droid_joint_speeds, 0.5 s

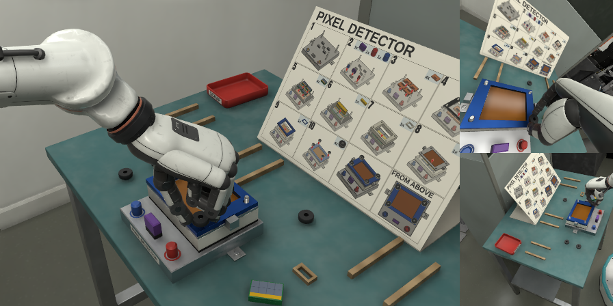R joints 10 -25 131 -41 53 32, 456 -123 96, -1 0 -100, 75 -67 -1, 9, tips 21 45 176, 22 87 179, 10 64 89, -15 61 79, -31 59 72. Torso joints 355. Base. Camera 68 -517 611, 61 52 -59, 64 -77 -2

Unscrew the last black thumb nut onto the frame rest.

[0.41, -0.02, 0.02, 1.18, -0.26, -1.79, 1.00, 0.000, 0.000, 0.000, 0.000, 0.000, 0.000, 0.000, 0.000, 0.000, 0.000, 0.000, 0.000, 0.000, 0.000, 0.000, 0.000, 0.000, 0.000, 0.000]
